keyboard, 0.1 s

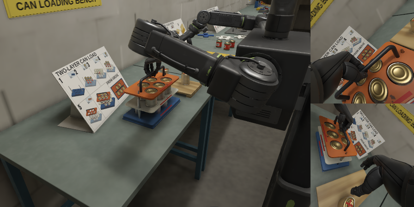R 148 348 1188, 0 100 0, -100 0 -9, 62, tips 13 2 104, 20 77 105, 5 76 105, -8 34 55, -18 32 50. L -12 392 992, -6 100 5, 84 8 -54, 0, tips 13 -34 104, 18 -43 106, 4 -40 103, -11 -41 102, -23 -47 91. Base. Camera 587, 0 49 87, 100 1 0

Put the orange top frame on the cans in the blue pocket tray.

R> x1 L> f3
